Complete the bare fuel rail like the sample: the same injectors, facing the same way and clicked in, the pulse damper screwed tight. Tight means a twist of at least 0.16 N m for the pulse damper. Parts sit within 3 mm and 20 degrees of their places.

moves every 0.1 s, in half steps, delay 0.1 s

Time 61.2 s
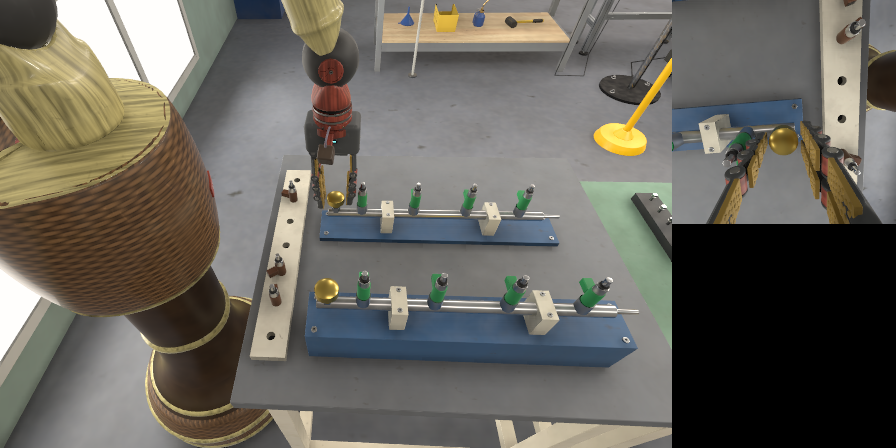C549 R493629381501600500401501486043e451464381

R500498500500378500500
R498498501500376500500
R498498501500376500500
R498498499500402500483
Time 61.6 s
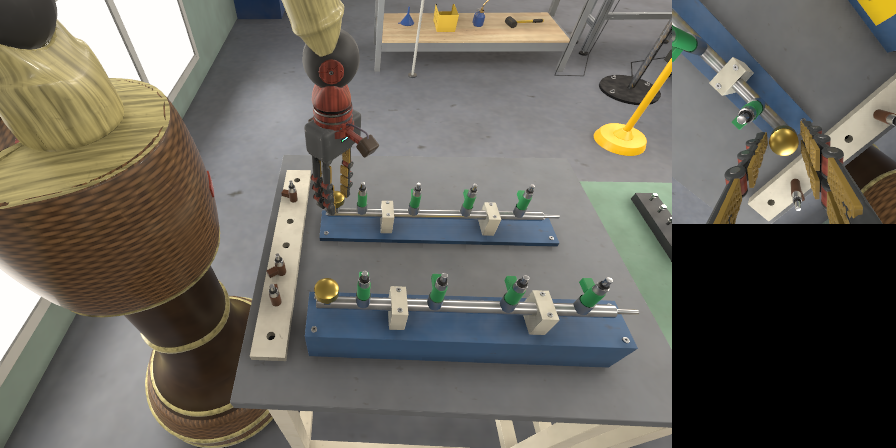C549 R493629382501600501440501420043e451464381

R498496499500450500500
hold
hold
R498498501
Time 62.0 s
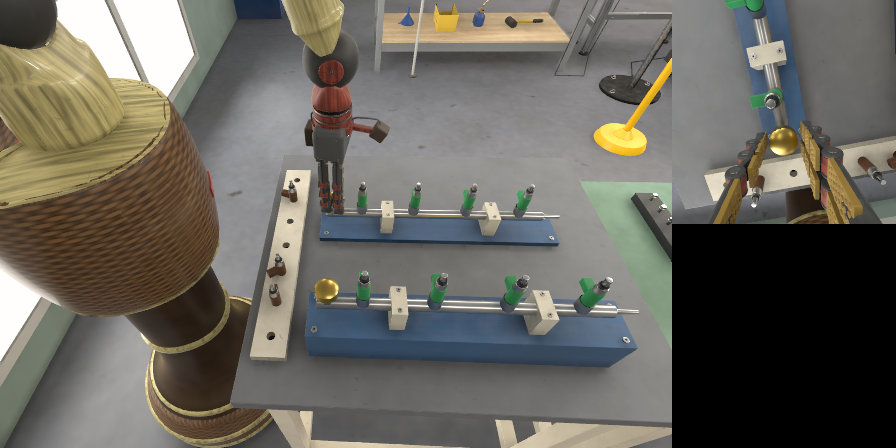C549 R492629382500600501480501402041e451464381

hold
hold
hold
R498498499500526500500
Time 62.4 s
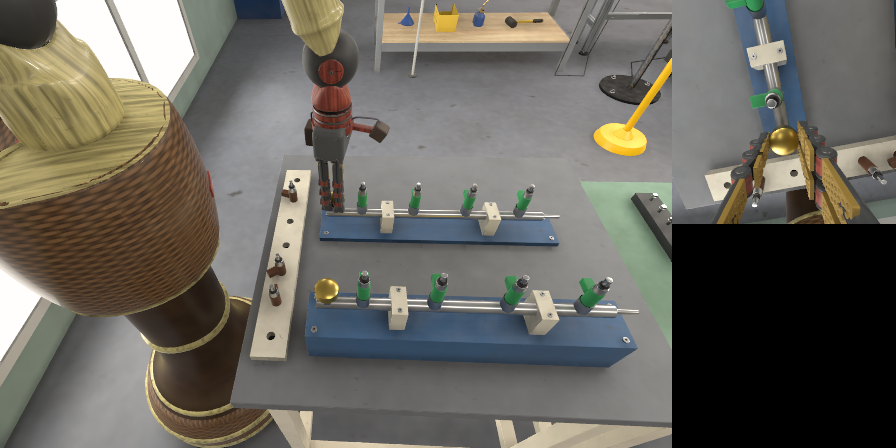C549 R493629382500600501480501402034e451464381

R498498501500574500500
R498498501500610500500
R498498499500622500500
R498498499499624498500
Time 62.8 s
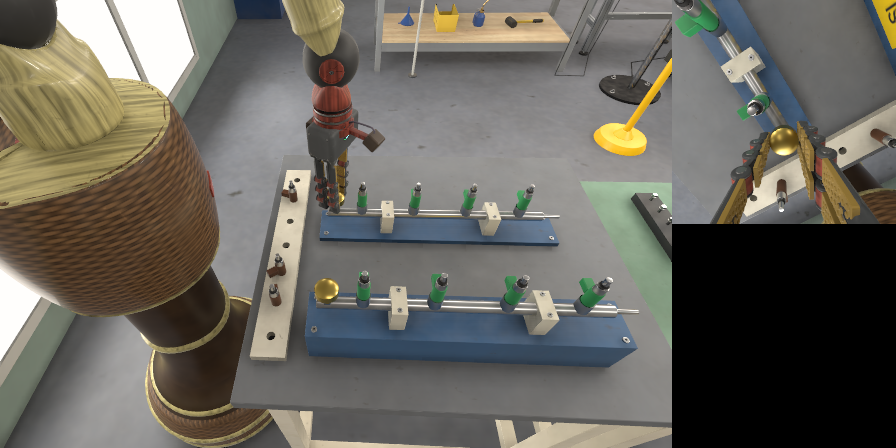C549 R493629382500600501439501421034e451464381

R498498499499624498500
R498498499500624500500
R498498499502626499500
R498498499502626499500
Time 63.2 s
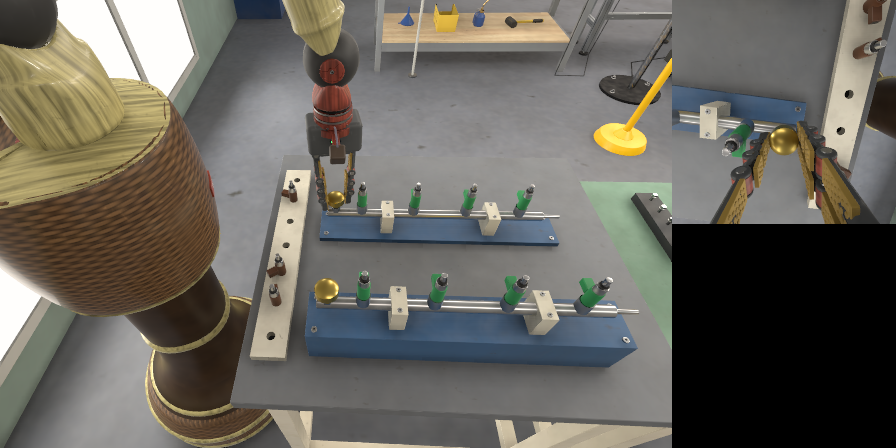C549 R494630381501600499400501510034e451464381

R498498499500624500500
R498498499500624500500
R496498499500624500500
R496498499500624500500
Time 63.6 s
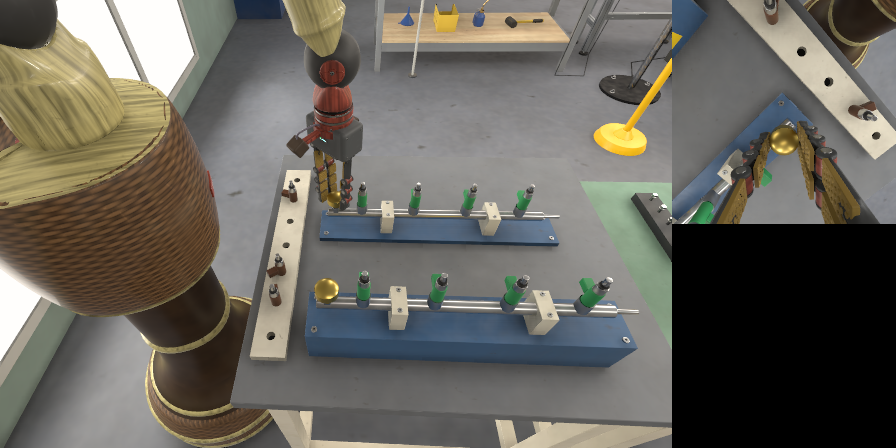C549 R493630381500600499437501577034e451464380

R496498499500624500500
R496498499500624500500
R496498499500624500500
R496498501500624500500
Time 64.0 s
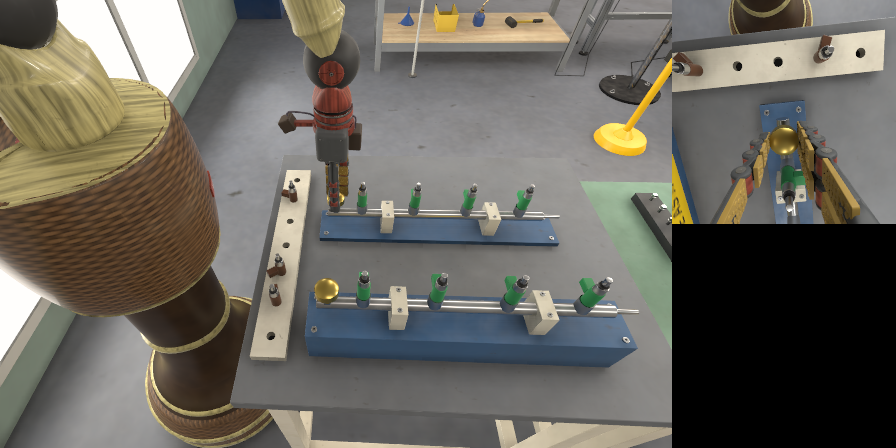C549 R493630380500600499521501598034e451464380

R496498501500624500500
R496498501500624500500
R496498501501624502500
R496498501501624502500
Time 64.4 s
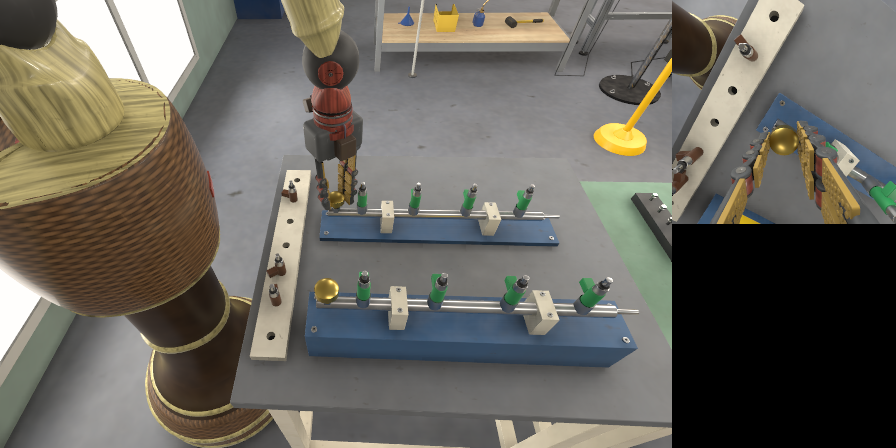C549 R492630380499600500590501544034e451464380

R496498501500624500500
R497498503500624500500
R499498502500624500500
R499498502500624500500
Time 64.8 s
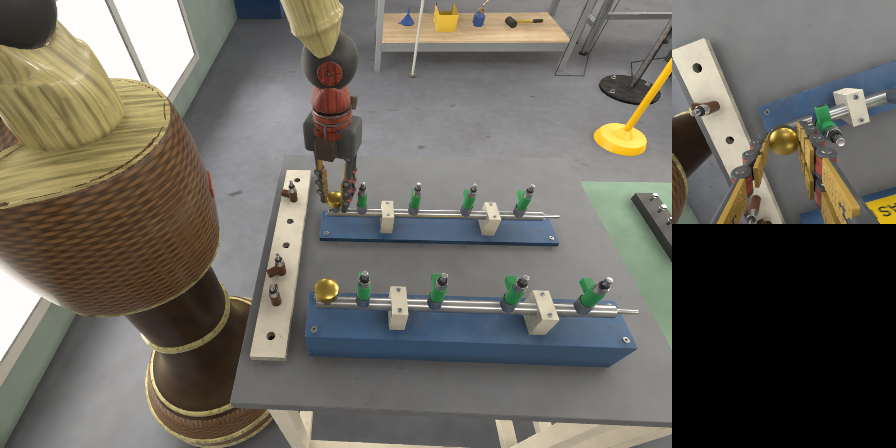C549 R492630381499600501590501457034e451464380

R498498501500624500500
R498498501500596500500
R498496501500548500500
R498496501500514500500
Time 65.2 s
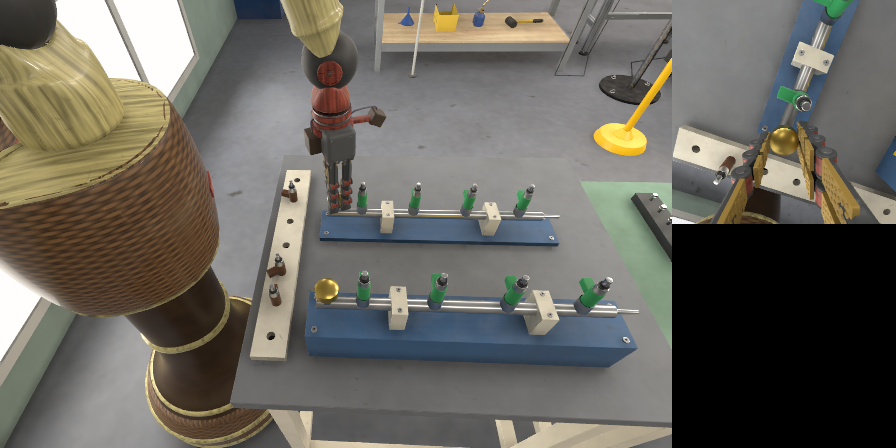C549 R492630382500600501529501404034e452464381

hold
Re498510499
hold
hold
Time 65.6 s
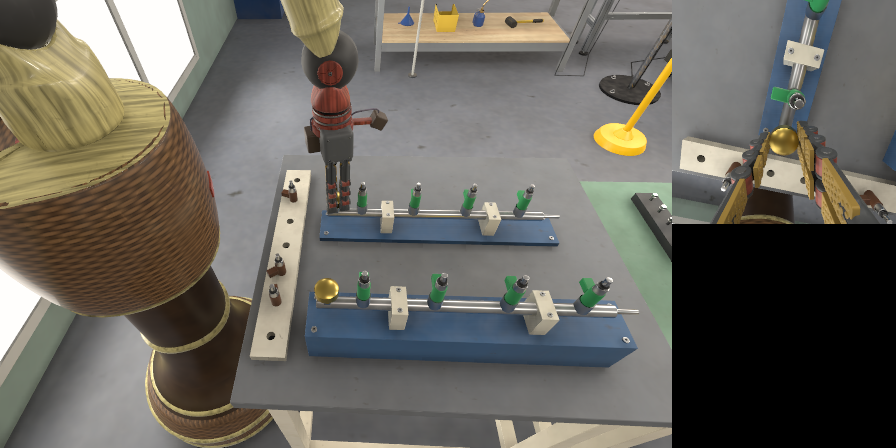C549 R492630382500600501523501403034e451464381

hold
R500496500500500500514
R500496500500500500508
hold
hold
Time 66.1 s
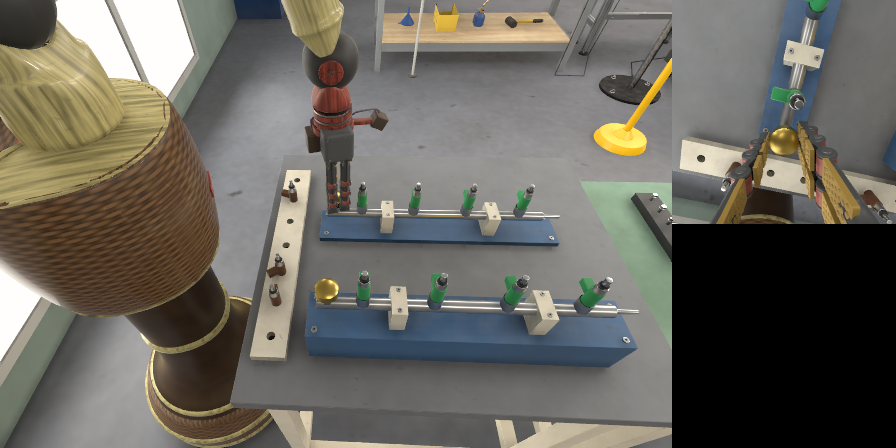C549 R492630382500600501523501403040e451464381

R496498499
hold
R496498499502472499500
R498498501502424499500
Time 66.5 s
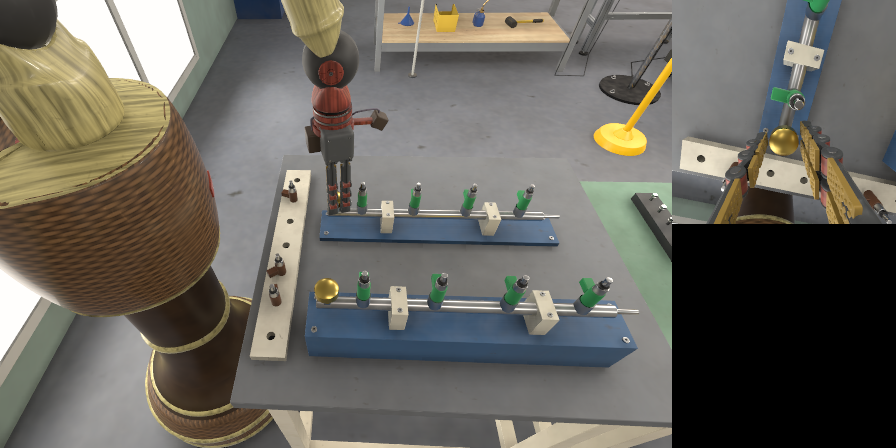C549 R492630382500600501530501405042e451464380

R498498501500390500500
R498496501500378500500
R498496501500376500500
R498496499500376500500
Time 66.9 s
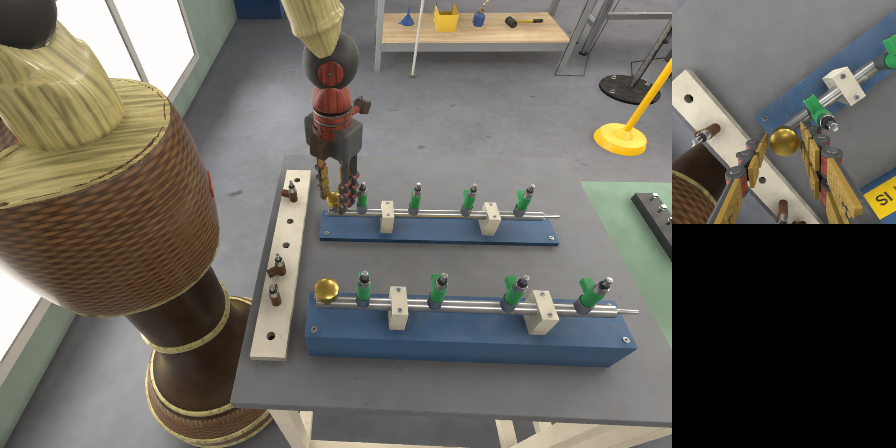C549 R492630382499600501586501449042e451465380

R498498499500376500500
R498498499500376500500
R498498501500376500500
R498496501500376500500
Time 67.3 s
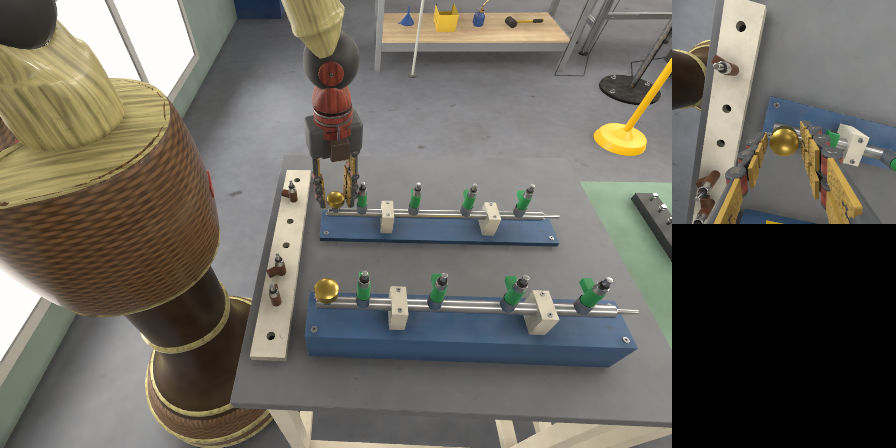C549 R492630381499600500594501535042e451465380

R498496501500376500500
R498498499500376500500
R498498499500378500500
R499498498500378500500
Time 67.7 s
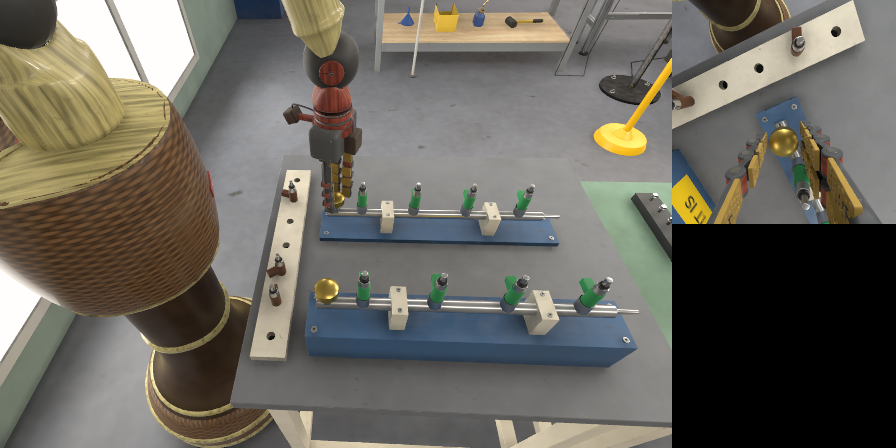C549 R492630380500600499520501598042e451465381

R500496500500376500500
R498496501500376500500
R496496501500376500500
R496498499500376500500
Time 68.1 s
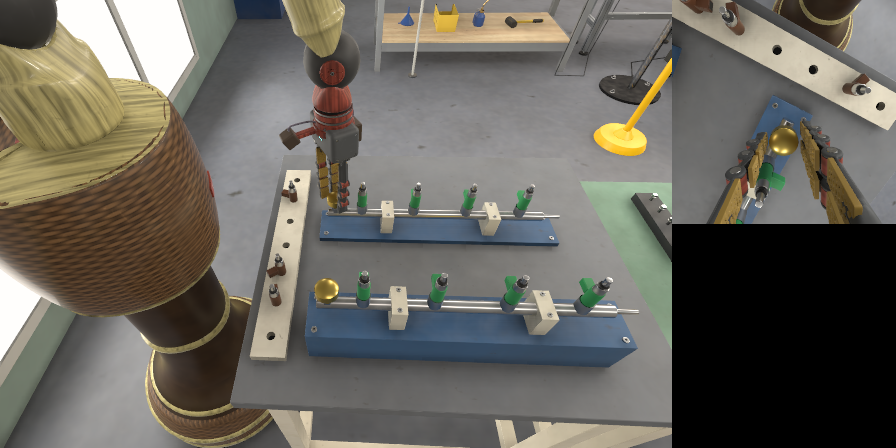C549 R493630381500600499445501583042e451465381

R498498499500376500500
R498498499500376500500
R498498501500376500500
R498498501500376500500
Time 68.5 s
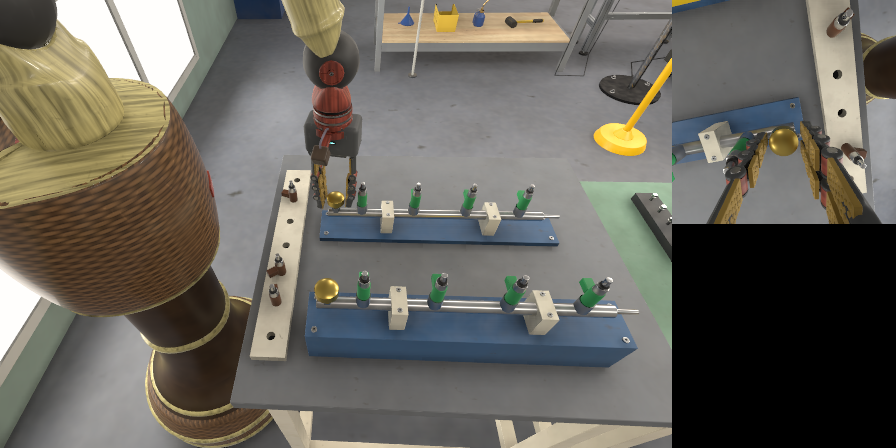C549 R493630381501600500400501509042e451465381

R498496501500376500500
R498496499500376500500
R498496499500376500500
R498498501500376500500
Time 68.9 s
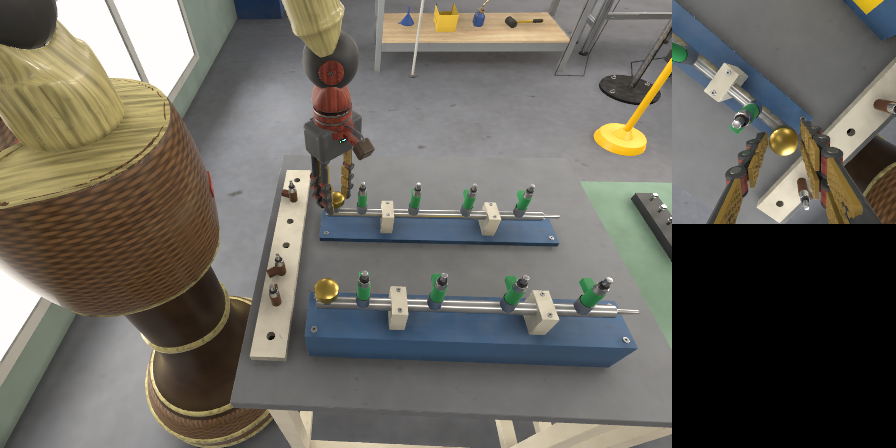C549 R493630382501600500431501427042e452464381

R498498501502404499484
R498496501502452499500
R499496498
hold
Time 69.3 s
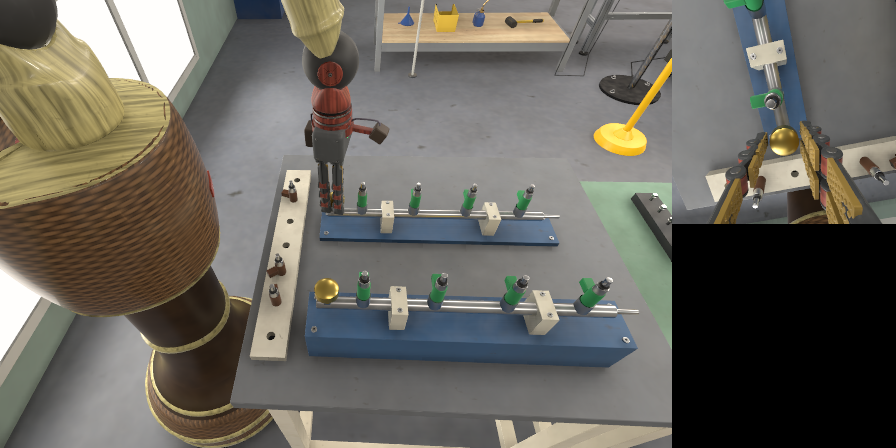C549 R493630382500600501480501402040e452464380

R498498501500500500500
hold
hold
hold
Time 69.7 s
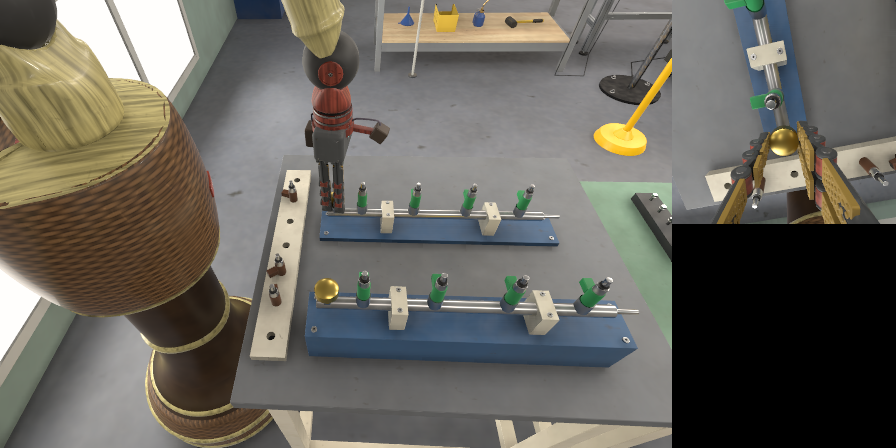C549 R493630382500600501480501402034e452464380

R498498501500526500490
R498498501500574500500
R498498501500610500500
R498498501500622500500
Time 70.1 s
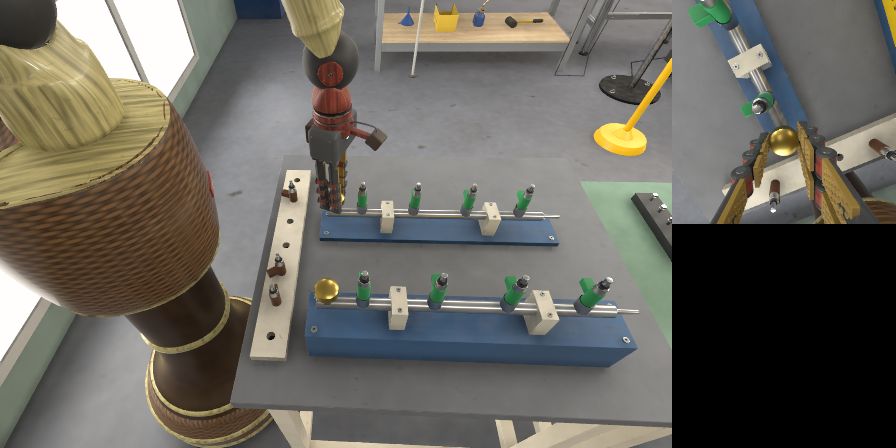C549 R493630382501600501448501415034e452464380

R498498501500624500500
R498498501500624500500
R498498501500624500500
R498498501500624500500
